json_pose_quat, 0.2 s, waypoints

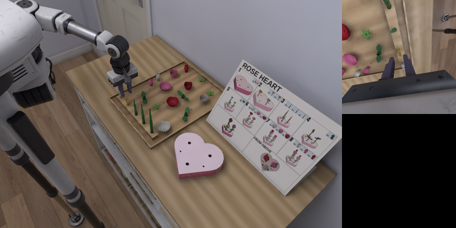R 543 -65 109, 0 0 -100, -94 35 0, 24. Base. Camera 3 -637 858, 55 35 -76, 54 -84 0
{"arm": {"position": [0.543, -0.065, 0.109], "rotation": [0.001, -0.572, 0.820, 0.002], "gripper": 0.024}, "base": [0.000, 0.000, 0.000]}

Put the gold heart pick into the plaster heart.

{"arm": {"position": [0.541, -0.063, 0.081], "rotation": [-0.003, -0.572, 0.820, -0.002]}}
